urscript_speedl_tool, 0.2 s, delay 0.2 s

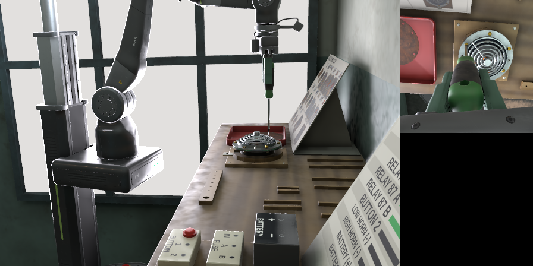R 189 152 1284, 0 100 0, -1 0 -100, 31. Base. Camera 378, -1 23 97, 100 4 0

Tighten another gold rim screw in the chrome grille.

speedl(in_tool([0.000, 0.009, 0.000, 0.01, 0.00, -2.08]), a=5)
rq_move(205)
set_base([0.000, 0.000, 0.00])
